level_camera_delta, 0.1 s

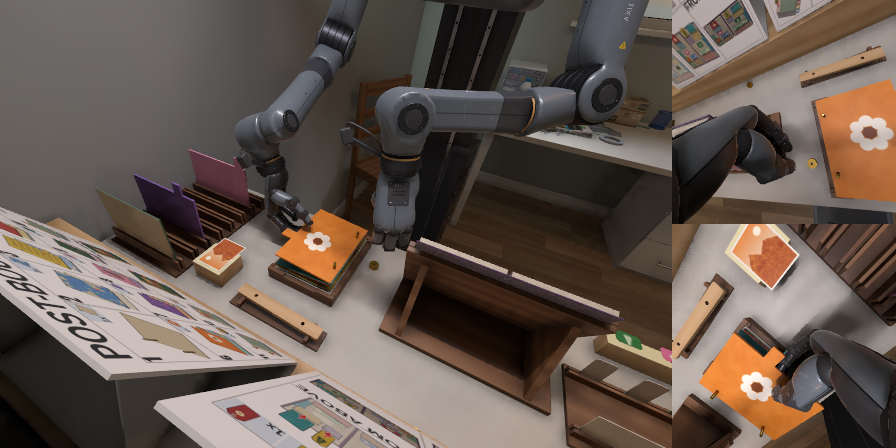R -41 441 522, 80 41 -43, -41 91 11, 18, tips 16 29 123, 25 64 124, 6 63 123, -13 40 66. L 115 372 437, 8 90 43, 0 -43 90, 10, tips 17 -33 124, 25 -60 124, 6 -61 125, -14 -61 121. Base. Camera 513, 5 64 77, 100 -8 0

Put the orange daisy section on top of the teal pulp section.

R485495506499497501505t500500500i500500500m500511503r500500501 L499500499500500500501t500500500i500500500m500501499r500500500 B500500500
